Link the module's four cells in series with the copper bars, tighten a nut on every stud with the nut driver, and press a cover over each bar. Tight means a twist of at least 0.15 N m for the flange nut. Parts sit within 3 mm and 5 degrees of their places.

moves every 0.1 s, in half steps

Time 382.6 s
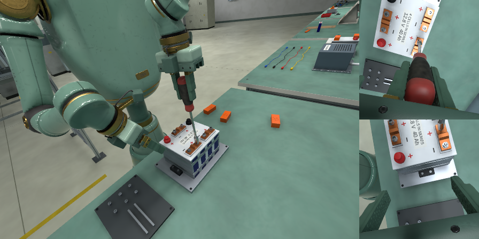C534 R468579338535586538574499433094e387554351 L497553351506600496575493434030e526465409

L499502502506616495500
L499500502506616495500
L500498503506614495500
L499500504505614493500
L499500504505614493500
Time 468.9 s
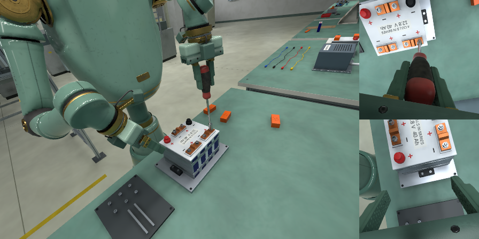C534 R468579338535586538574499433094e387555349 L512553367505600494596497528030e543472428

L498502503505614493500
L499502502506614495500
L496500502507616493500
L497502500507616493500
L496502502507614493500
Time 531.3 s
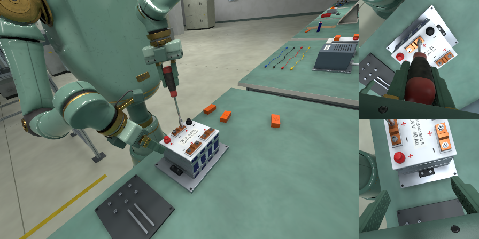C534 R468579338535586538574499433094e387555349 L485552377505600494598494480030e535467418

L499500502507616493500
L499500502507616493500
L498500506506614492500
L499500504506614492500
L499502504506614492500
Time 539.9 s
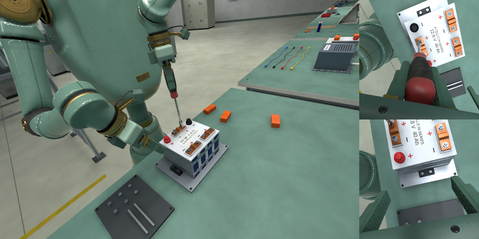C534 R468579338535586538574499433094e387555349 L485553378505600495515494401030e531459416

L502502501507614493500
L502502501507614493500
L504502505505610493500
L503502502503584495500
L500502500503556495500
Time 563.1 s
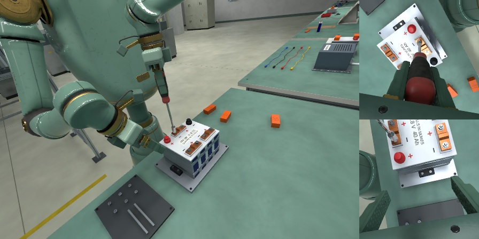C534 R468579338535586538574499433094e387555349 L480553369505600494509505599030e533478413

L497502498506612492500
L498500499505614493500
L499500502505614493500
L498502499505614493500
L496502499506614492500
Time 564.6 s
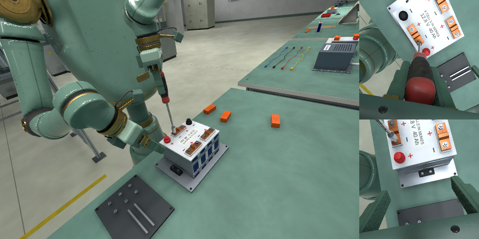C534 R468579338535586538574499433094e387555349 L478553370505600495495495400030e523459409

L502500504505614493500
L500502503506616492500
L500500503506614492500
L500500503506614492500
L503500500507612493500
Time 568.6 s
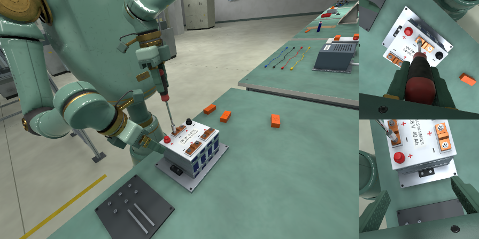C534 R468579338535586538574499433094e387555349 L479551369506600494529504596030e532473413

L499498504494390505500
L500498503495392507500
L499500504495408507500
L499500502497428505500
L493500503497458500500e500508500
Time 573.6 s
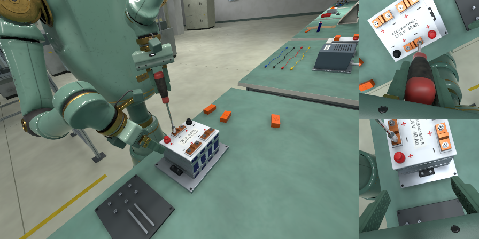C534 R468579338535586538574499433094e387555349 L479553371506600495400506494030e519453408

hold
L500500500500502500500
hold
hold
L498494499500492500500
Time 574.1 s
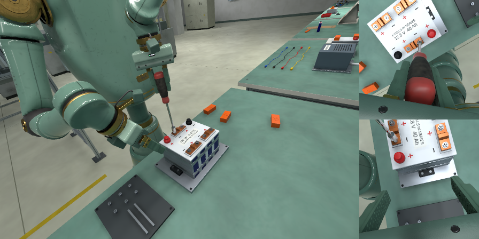C534 R468579338535586538574499433094e387555349 L479553371506600495400506496030e519453409

L499492502499486502500
L499490502499488502500
L499492502499492502500
L497494500499472502500
L497496500498446503500
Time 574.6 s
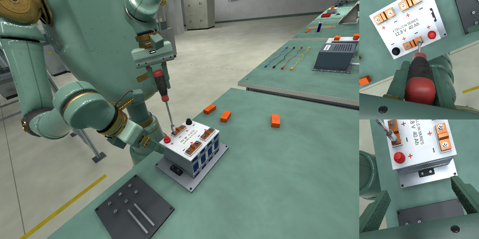C534 R468579338535586538574499433094e387555349 L479551371506600495403505477030e520453409

L496498502495420504500
L497500500494402505500
L496500499494392505500
L498498496495390507500
L497498500493392507500
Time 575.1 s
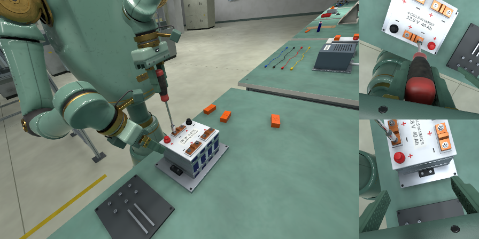C534 R468579338535586538574499433094e387555349 L478551370506600496458498409030e521455409

L498498499493390507500
L498500496494390505500
L501500496495390507500
L500500497494390505500
L503498500493390507500
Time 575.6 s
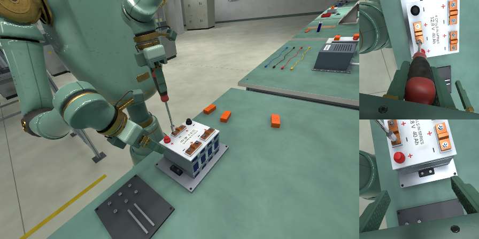C534 R468579338535586538574499433094e387555349 L477552370505600495553493416030e524459409

L501498498494390505500
L501500498494390505500
L501500498494392505500
L503498500494392505500
L503498500494390505500
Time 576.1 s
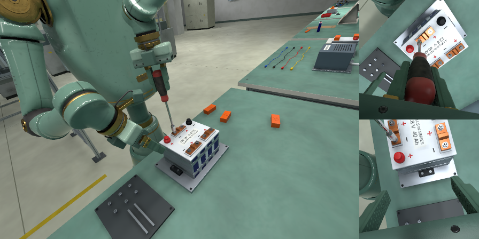C534 R468579338535586538574499433094e387555349 L478551369505600494600495498030e527464410

L503498500494390505500
L502498501494390505500
L502498504493390507500
L502500504494390505500e513520506
L499500504494390505500
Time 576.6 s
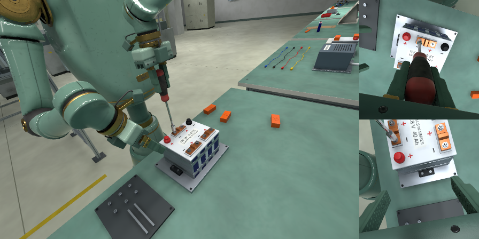C534 R468579338535586538574499433094e387555349 L479551369506600494556502583030e530470412

L499498504494390505500
L504500505494390508500
L504498505494390508500
L500500503495394507500
L497500505495408504500
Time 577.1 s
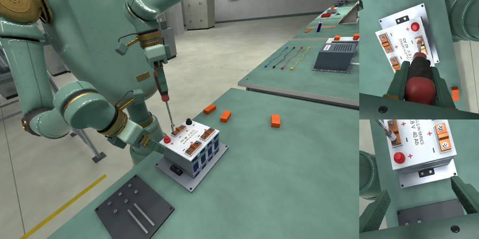C534 R468579338535586538574499433094e387555349 L479551370506600494463508593030e533478414

L496500502496428502500
L499498502498458503500
L502498501
hold
hold
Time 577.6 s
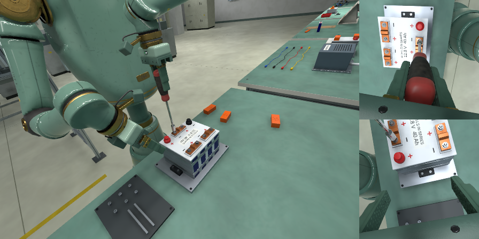C534 R468579338535586538574499433094e387555349 L480551370506600494440508580030e534482414

hold
L498500499
hold
L500502500
L499502502
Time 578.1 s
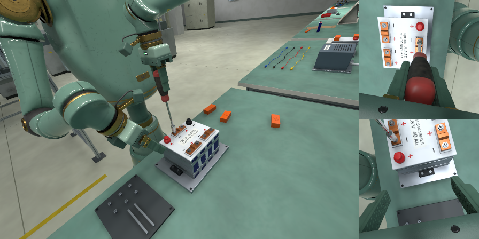C534 R468579338535586538574499433094e387555349 L479552370506600494441508580030e534482414

L500502500
L501502498
hold
L501502498
L504502498500508500500
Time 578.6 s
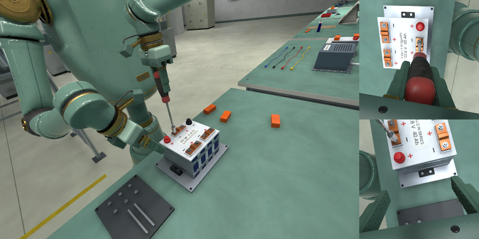C534 R468579338535586538574499433094e387555349 L480553370505600495441508580030e534482414

L500502500500520497500
L500500497501534496500
L501500498501544496500
L502500497502554497500
L503502500501566496500
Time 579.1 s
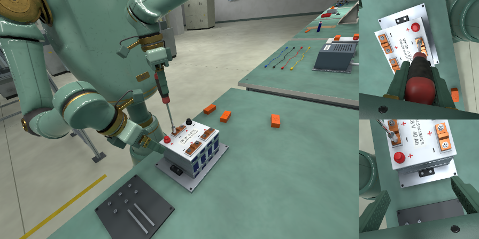C534 R468579338535586538574499433094e387555349 L480553369505600495475506597030e533480414

L500502500502586494500
L498500499503604492500
L496500495506612492500
L497500498506614492500
L498502499505614493500
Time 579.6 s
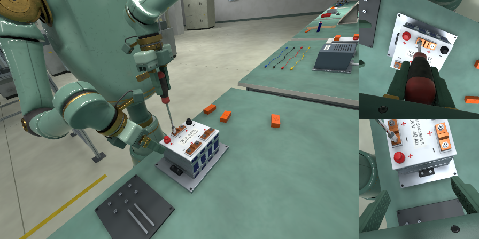C534 R468579338535586538574499433094e387555349 L479553369505600494565501576030e531473412

L497502500505614493500
L494500498506614492500
L494500498506616492500
L497500500505614493500
L499502504503616495500
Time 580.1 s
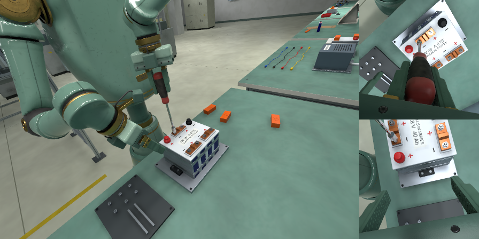C534 R468579338535586538574499433094e387555349 L478553369505600495599494484030e527466410

L496502502505614493500
L498500503505616493500
L496500499507614493500
L499500502506614495500
L499500502506614495500
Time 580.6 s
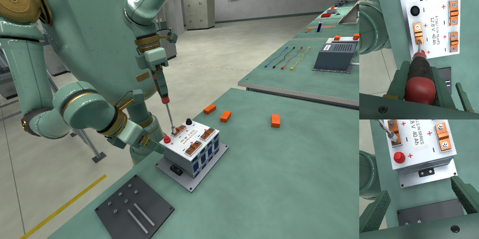C534 R468579338535586538574499433094e387555349 L478553370505600495536494407030e524460409

L499502504505614493500
L499500504505614493500
L502500501506614495500
L502500501506614495500
L502500504505616493500
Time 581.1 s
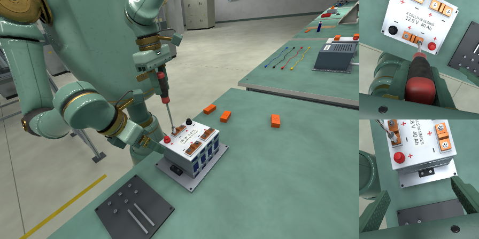C534 R468579338535586538574499433094e387555349 L478553370505600495438500421030e521456408

L500500503505616493500
L499502502506612492500
L500500500505596493500
L501500498505576496500
L503500500503542500500
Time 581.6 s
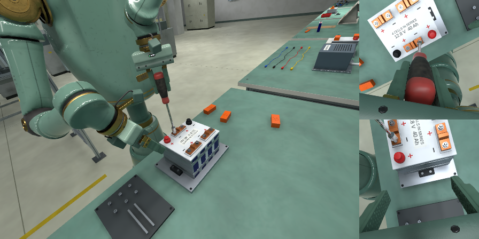C534 R468579338535586538574499433094e387555349 L479553370506600495400506494030e519453408

L500500500500516500500
hold
hold
L500496500499492502500
L500492500499486502500
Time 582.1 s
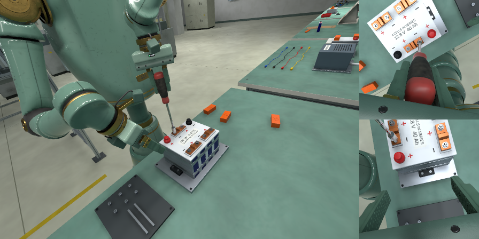C534 R468579338535586538574499433094e387555349 L479553370506600495400506494030e519453408

L499490502499488502500
L498492503497490500500
L498496503496472502500
L497498500498446503500
L497498500497420505500
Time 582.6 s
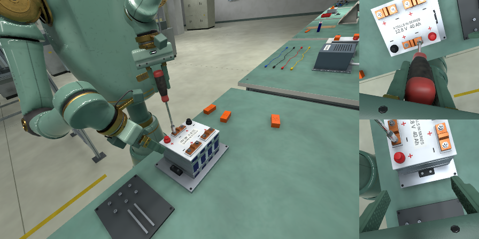C534 R468579338535586538574499433094e387555349 L478552371506600495407504464030e520453409

L498498499495402507500
L496498499494394505500
L496500499494390505500
L496500499494390505500
L498498499493390507500
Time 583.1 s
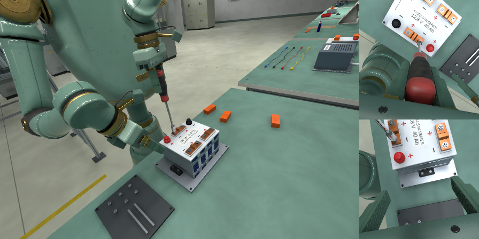C534 R468579338535586538574499433094e387555349 L477552370506600495477497403030e521456409

L500498497493390507500
L500498500493390507500
L500498497494390505500
L501498496495390507500
L501500496494390505500
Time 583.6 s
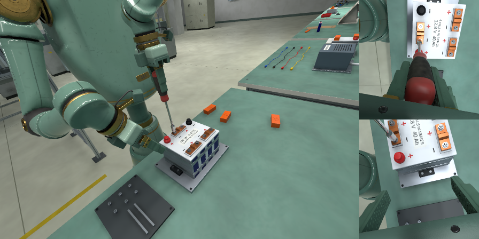C534 R468579338535586538574499433094e387555349 L477552369505600495569493428030e524460409

L504500501493390507500
L504498501493392507500
L504498498495392507500
L501500498494390505500e507516500
L500500500494388505500
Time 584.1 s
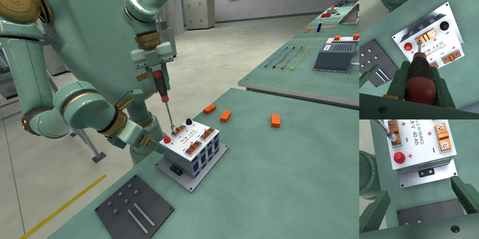C534 R468579338535586538574499433094e387555349 L478552369505600494598496518030e528465410

L500500503494390505500
L503500502495390507500
L502498504494390505500
L502498504494390505500
L500498503494390505500
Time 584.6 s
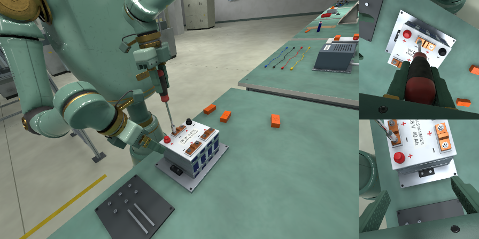C534 R468579338535586538574499433094e387554350 L479552369506600494538504592030e531472412

L502498504493390507500
L502500504493390507500e511528508
L500500503495394507500
L498498503497408505500
L496496502495428504500
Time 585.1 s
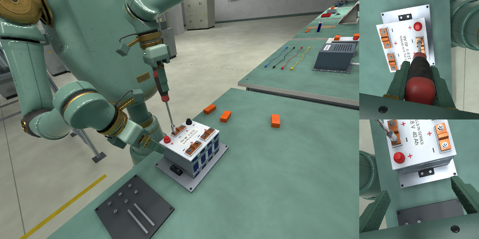C534 R468579337535586538574499433094e387556348 L479552370506600494450508586030e533479414

L499500502498460503500
L502500501
L499500502500498500500
hold
hold
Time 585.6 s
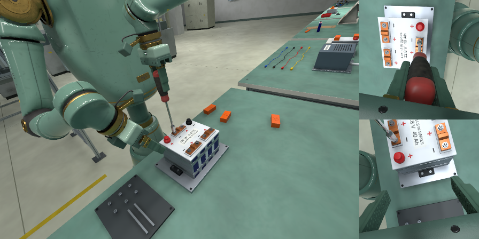C534 R468579338535586538574499433094e387556348 L479552370506600494440509580030e534481414

hold
L500500503
L500502503
hold
L500502500
L501502498
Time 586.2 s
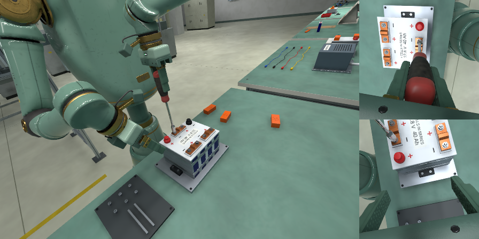C534 R468579338535586538574499433094e387556348 L479552370506600494441509580030e534482414

L501504498
hold
L504504498
L505502496500508500500
L503502495501520498500
